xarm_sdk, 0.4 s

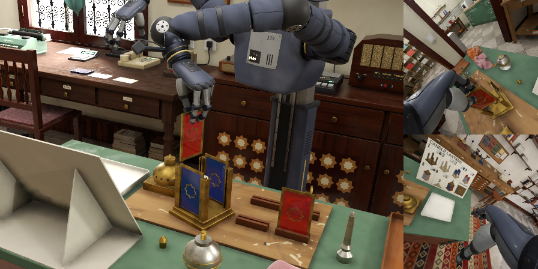R 473 -243 1155, 0 0 -100, 100 0 0, 96, tips 15 -12 123, 21 106 124, 4 106 125, -13 107 122, -28 104 102. L 607 168 1059, -1 9 -100, -1 -100 -9, 0, tips 15 -39 124, 25 -53 125, 4 -52 125, -11 -43 56, -22 -42 51. Base. Camera 1367 899 1433, -68 -63 -37, -69 72 4
right.set_servo_cartesian([473.5, -243.4, 1154.9, 179.9, 0.0, 90.0])
right.set_gripper_position(850)
right.move_thumb(15.0, -11.9, 123.1)
right.move_index(21.1, 105.6, 124.2)
right.move_middle(4.0, 106.2, 125.3)
right.move_ring(-12.5, 106.7, 121.6)
right.move_little(-28.1, 104.3, 102.2)
left.set_servo_cartesian([607.1, 167.9, 1059.0, -174.6, 0.4, -0.7])
left.set_gripper_position(0)
left.move_thumb(15.4, -39.2, 123.9)
left.move_index(24.7, -52.7, 125.3)
left.move_middle(3.7, -52.4, 125.5)
left.move_ring(-10.5, -43.0, 55.9)
left.move_little(-22.2, -42.3, 50.7)
base.move(0.0, 0.0, 0.0)

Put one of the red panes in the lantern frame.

right.set_servo_cartesian([473.3, -243.5, 1155.0, 179.9, 0.0, 90.0])
left.set_servo_cartesian([606.7, 167.5, 1051.9, -173.9, 0.7, -0.7])
left.set_gripper_position(1)
left.move_thumb(16.5, -62.3, 113.9)
left.move_index(21.1, -41.3, 120.5)
left.move_middle(4.8, -41.3, 119.4)
left.move_ring(-10.7, -43.2, 55.8)
left.move_little(-21.9, -42.3, 50.6)
